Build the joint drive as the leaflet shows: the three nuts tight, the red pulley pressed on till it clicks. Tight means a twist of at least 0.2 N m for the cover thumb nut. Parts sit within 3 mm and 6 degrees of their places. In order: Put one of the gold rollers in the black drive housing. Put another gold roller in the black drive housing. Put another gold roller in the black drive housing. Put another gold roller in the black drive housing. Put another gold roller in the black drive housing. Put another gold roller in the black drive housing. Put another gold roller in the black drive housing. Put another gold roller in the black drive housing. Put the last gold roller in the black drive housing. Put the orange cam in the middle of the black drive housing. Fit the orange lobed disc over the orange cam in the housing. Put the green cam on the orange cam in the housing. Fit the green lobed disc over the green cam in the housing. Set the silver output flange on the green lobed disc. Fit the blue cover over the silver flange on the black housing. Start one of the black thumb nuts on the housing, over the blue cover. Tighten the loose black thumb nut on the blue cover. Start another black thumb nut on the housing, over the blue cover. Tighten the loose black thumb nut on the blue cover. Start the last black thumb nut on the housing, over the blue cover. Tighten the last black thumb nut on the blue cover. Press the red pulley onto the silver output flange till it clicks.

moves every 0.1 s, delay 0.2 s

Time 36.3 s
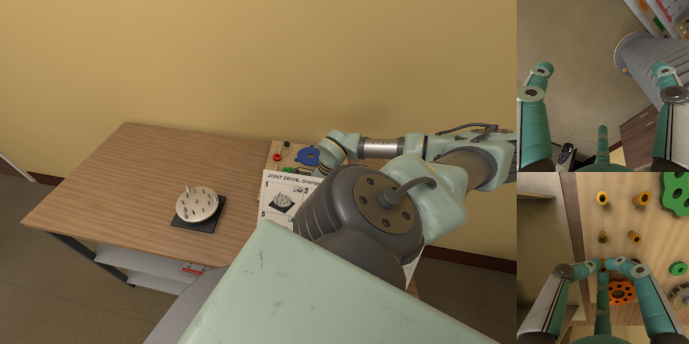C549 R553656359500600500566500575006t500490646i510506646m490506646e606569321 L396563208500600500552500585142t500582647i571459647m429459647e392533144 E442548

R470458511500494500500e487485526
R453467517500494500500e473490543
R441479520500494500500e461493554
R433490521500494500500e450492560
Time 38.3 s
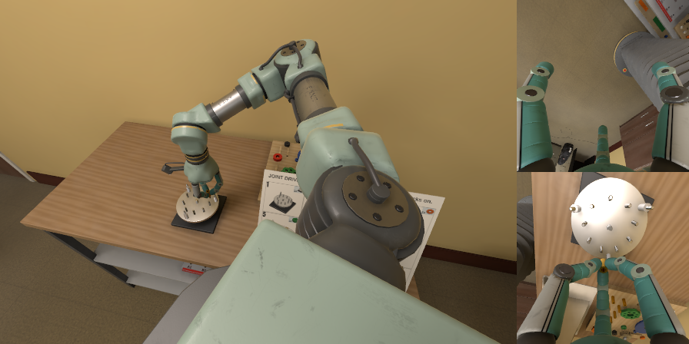C549 R462640351501600500537499593006t500490646i510506646m490506646e524552368 L397563208500600500552500585142t500582647i571459647m429459647e393533144 E442548

hold
hold
hold
R501499500
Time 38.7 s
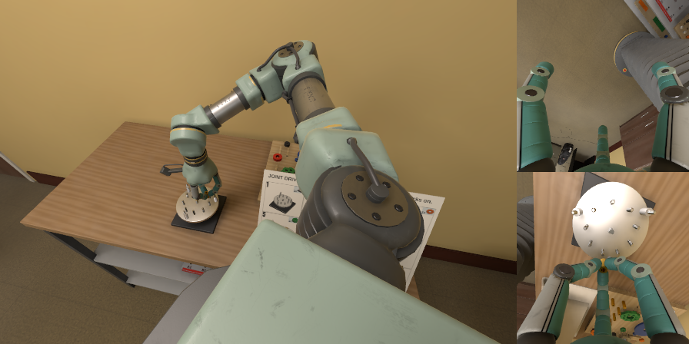C549 R462640351500600500537500593006t500490646i510506646m490506646e524552368 L397563208500600500552500586142t500582647i571459647m429459647e392533144 E442548

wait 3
R501504499
R501509499
R501512498
R501512498
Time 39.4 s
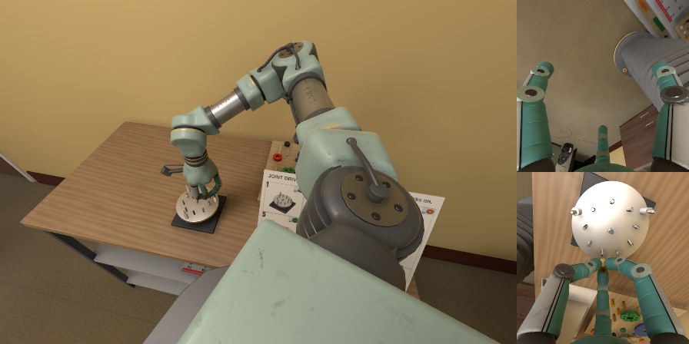C549 R462642351500600500537500593006t500490646i510506646m490506646e524553368 L397563208500600500552500585142t500582647i571459647m429459647e392533144 E442548

R501509498
R501505499
R501503500
R501502500
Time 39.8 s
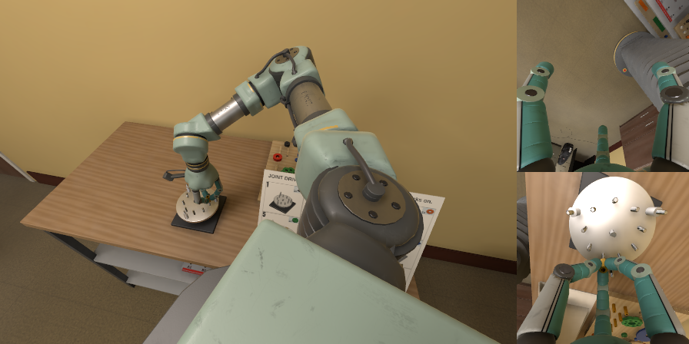C549 R462646350500600500537500593006t500490646i510506646m490506646e523555368 L397563208500600500552500585142t500582647i571459647m429459647e392533144 E442548

R501502499
R501500499m511495494
hold
hold
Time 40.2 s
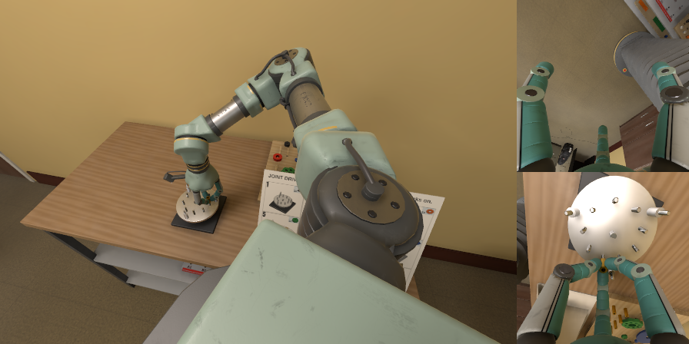C549 R462647350500600500537500593006t500490646i510506646m490506646e523556368 L397563208500600500552500585142t500582647i571459647m429459647e392533144 E442548

R501506500
R501513500
R501514499
R501508499
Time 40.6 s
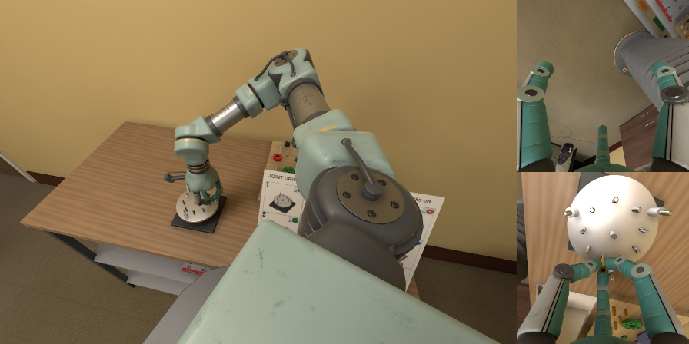C549 R462649351500600500537500593006t500489646i510506646m490506646e522557368 L397563208500600500552500585142t500582647i571459647m429459647e392533144 E442548

R501503500
hold
hold
Rt500507496i491495495m508496496
Rt500502499i497498499m503499499
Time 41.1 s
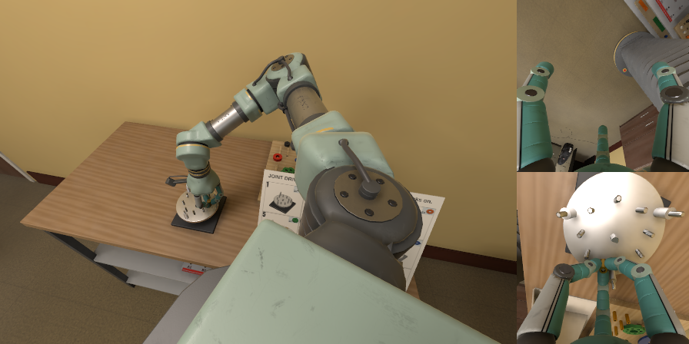C549 R462652351500600500537500593006t500490646i510506646m490506646e521558368 L397563208500600500552500585142t500582647i571459647m429459647e392533144 E442548

Rt500499500i501500500m499500500
Rt500498500i502501500m498501500
Rt500497500i503502500m497502500
Rt500497500m497502500
Rm499501500
Rt500498500m499500500
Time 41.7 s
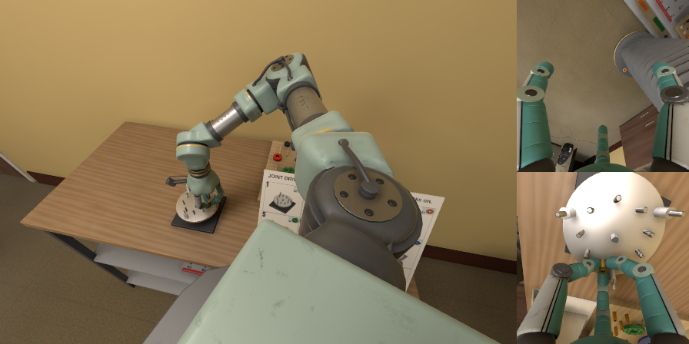C549 R462652351500600500537500593013t500486647i513507646m488507646e521558368 L397563208500600500552500585142t500582647i571459647m429459647e392533144 E442548

R501497499t500498500m499500500
R501490499
R502483499
R508475502500503500500
R517472505500507500500i501501500
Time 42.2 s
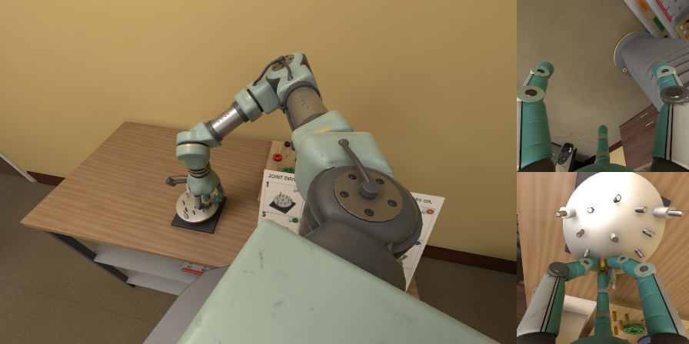C549 R462650350500600500537500593017t500483647i514508646m486508646e522557368 L397563208500600500552500585142t500582647i571459647m429459647e392533144 E442548

R534476511500509500500
R549484516500510500500
R560492519500509500500
R564497519500509500500
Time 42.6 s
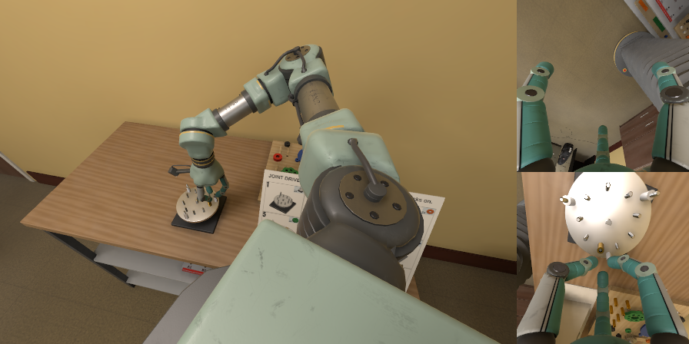C549 R470642353500600500544500590018t500483647i515508646m486508646e537554368 L397563208500600500552500585142t500582647i571459647m429459647e393533144 E442548

R566499516500509499500
R567499513500510499500
R567498509500510499500
R568499505500510500500
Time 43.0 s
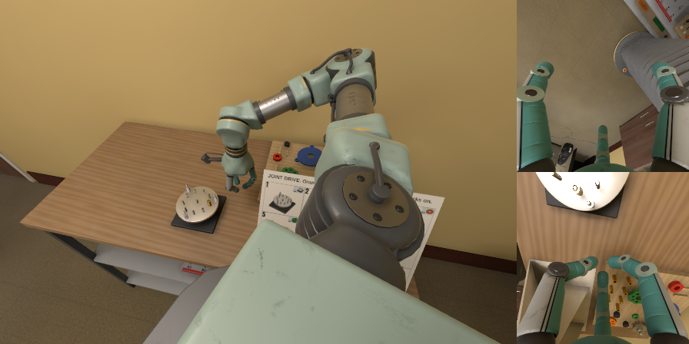C549 R493641360500600500555500584018t500483647i515509646m486508646e562555362 L397563208500600500552500586142t500582647i571459647m429459647e392533144 E442548

R568499501500509500500e562511459
R568500497500509500500e559512454
R565503494500509500500e552509453
R562509493500509499500e544506455
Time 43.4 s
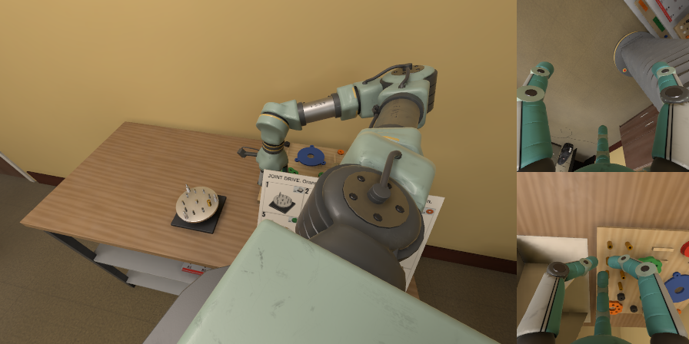C549 R519641363500600500565500576018t500483647i515509646m486508646e587559347 L397563208500600500552500585142t500582647i571459647m429459647e392533144 E442548

R550518494500509499500
R536526495500509499500
R519527497500508500500
R509524498501507500500
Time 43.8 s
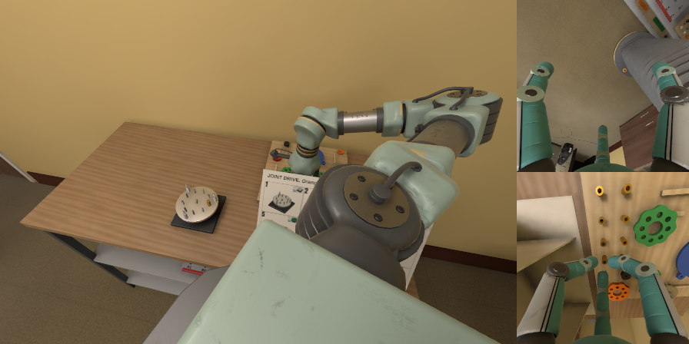C549 R539645361500600500573500568018t500483647i515509646m486508646e599561333 L396563208500600500552500585142t500582647i571459647m429459647e391533144 E442548

R503521499
R502519499
R501515499
R501511499500500500500e494498508
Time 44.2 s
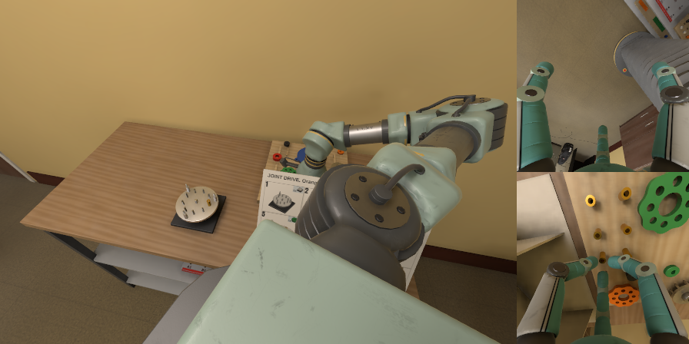C549 R543655361500600500578500562018t500483647i515509646m486508646e599563333 L396563208500600500552500585142t500582647i571459647m429459647e392533144 E442548

Re494498507
R500502498
hold
hold
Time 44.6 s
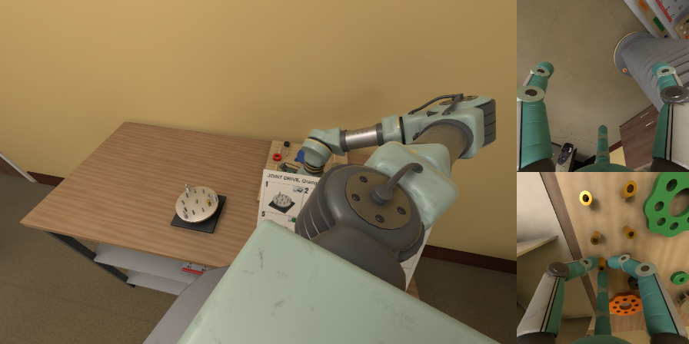C549 R543659361500600500578500562018t500483647i515509646m486508646e597563335 L396563208500600500552500585142t500582647i571459647m429459647e392533144 E442548

hold
hold
hold
R500498499
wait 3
Rt500505500i496498500m504498500
hold
Rt500505500i496498500m504498500
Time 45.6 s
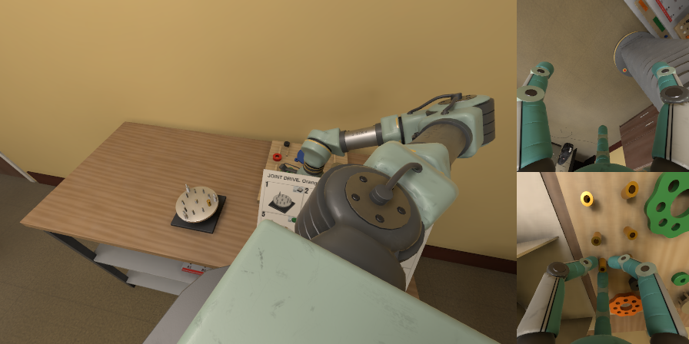C549 R543659361500600500578500562017t500483647i515509646m486508646e597563335 L396563208500600500552500585142t500582647i571459647m429459647e392533144 E442548

Rt500505500i496497500m504498500
Rt500501500i496497500m500499500
Rt500503498i496498498m503498498
Rt500507496i492496495m508495495
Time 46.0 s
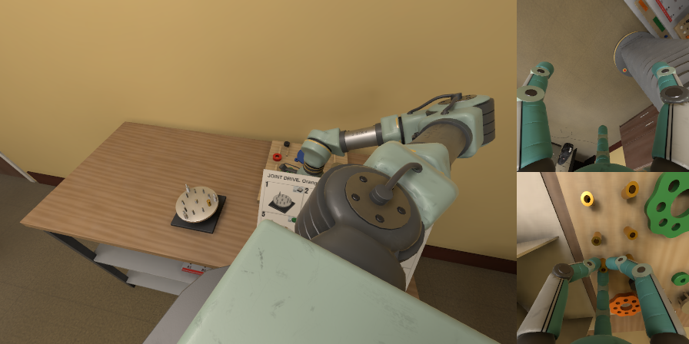C549 R543659361500600500578500563009t500488648i511507647m489506647e597563335 L396563208500600500552500585142t500582647i571459647m429459647e392533144 E442548

Rt500508496m510495495
R500495499i492495495m509496495
R500489499
R499479499500498500500
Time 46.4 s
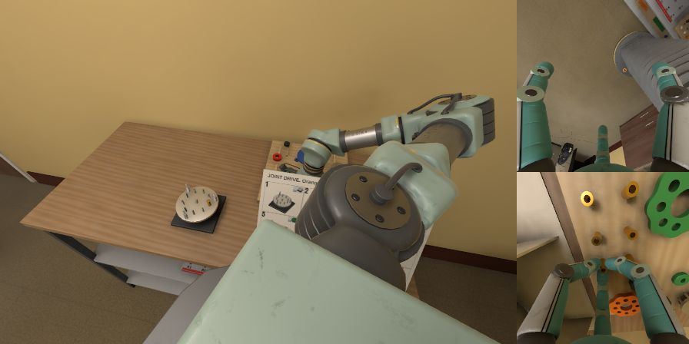C549 R543659361500600500578500562007t500489647i510506647m490505646e598563335 L396563208500600500552500585142t500582647i571459647m429459647e392533144 E442548

R498469499500495500500
R489461501500493500500
R476457504500491500500t500507496i491494494e491492511
R458463508500490500500t500508496i489494494m510495495
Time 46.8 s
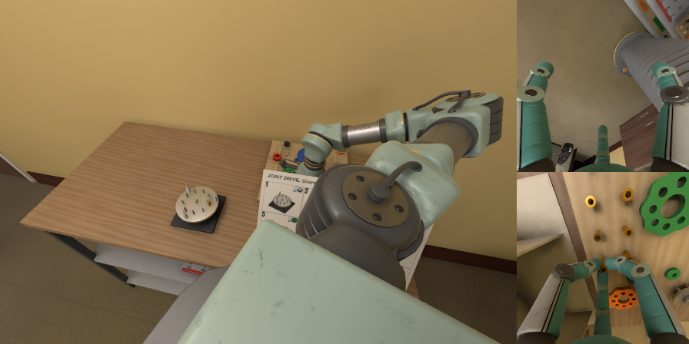C549 R542651361500600500576500565007t500489647i511506647m490505646e599559334 L396563208500600500552500585142t500582647i571459647m429459647e392533144 E442548

R443474511500490500500t500509495i488493493m511495494
R432487510500490500500m511494494
R427494509500490499500
R426497505500490500500
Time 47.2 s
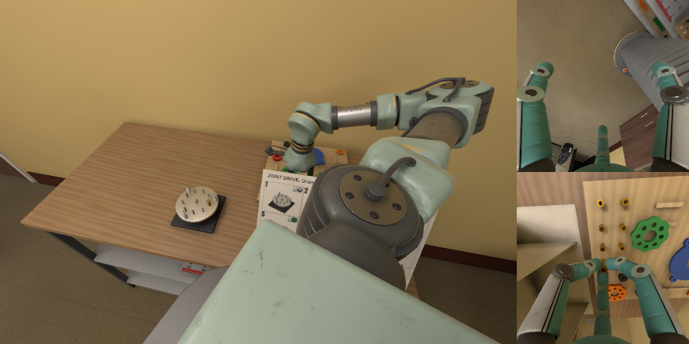C549 R526639364500600500567500574006t500490646i510506646m491505646e587557347 L396563208500600500552500585142t500582647i571459647m429459647e391533144 E442548

R427498500500491500500
R428498495500491501500
R427498490500490501500e424494528
R429499487500490501500e425494522
